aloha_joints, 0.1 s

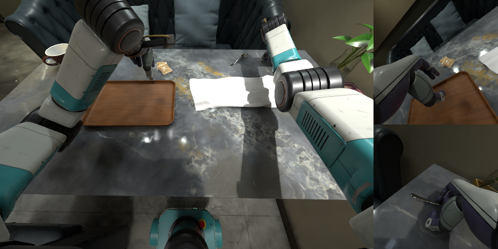R joints 76 14 -13 32 -20 -73 91, 797 -418 -2, 34 -2 -94, 7 -100 5, 11, tips 17 26 104, 18 69 105, 6 36 86, -8 31 78, -18 32 70. L joints 59 30 -38 129 22 -115 56, 540 129 115, 14 2 -99, -98 -17 -14, 40, tips 15 -20 122, 24 -75 123, 6 -75 123, -9 -31 78, -18 -33 71. Torso joints 224. Camera 165 1 373, 53 1 -85, 2 -100 0
[1.031, 0.525, -0.667, 2.254, 0.390, -2.010, 0.979, 0.43, 0.015, -0.020, 0.122, 0.024, -0.075, 0.123, 0.006, -0.075, 0.123, -0.009, -0.031, 0.078, -0.018, -0.033, 0.071, 1.330, 0.244, -0.224, 0.559, -0.348, -1.277, 1.583, 0.12, 0.017, 0.026, 0.104, 0.018, 0.069, 0.105, 0.006, 0.036, 0.086, -0.008, 0.031, 0.078, -0.018, 0.032, 0.070, 0.224]

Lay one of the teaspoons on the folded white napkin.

[1.030, 0.527, -0.666, 2.256, 0.391, -2.012, 0.980, 0.44, 0.015, -0.019, 0.122, 0.024, -0.075, 0.123, 0.006, -0.075, 0.123, -0.009, -0.031, 0.078, -0.018, -0.033, 0.071, 1.327, 0.244, -0.224, 0.563, -0.347, -1.278, 1.583, 0.12, 0.017, 0.026, 0.104, 0.017, 0.069, 0.105, 0.006, 0.036, 0.087, -0.008, 0.031, 0.077, -0.018, 0.032, 0.071, 0.224]
